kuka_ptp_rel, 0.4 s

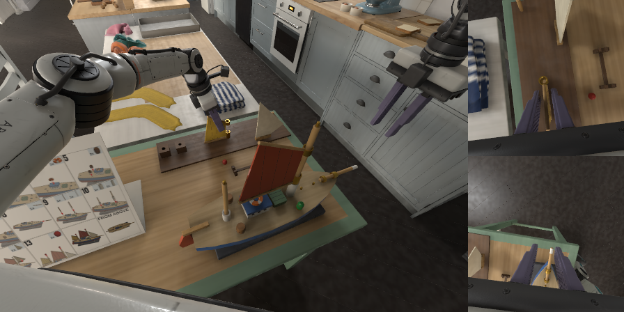R joints 111 38 -115 68 -70 85 -96, 573 -304 239, 1 1 -100, -85 -52 -1, 36. L joints 88 11 -120 30 129 -62 -48, 677 155 82, 14 -24 -96, -86 -51 0, 22. Torso joints 406. Base. Head 9 51. Camera 145 12 570, 62 10 -77, 16 -99 0

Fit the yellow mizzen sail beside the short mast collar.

L: PTP_REL {A1 -0.04, A2 -0.02, A3 0.03, A4 -0.05, A5 -0.03, A6 -0.01, A7 -0.01}
L: GRIP(6.3)
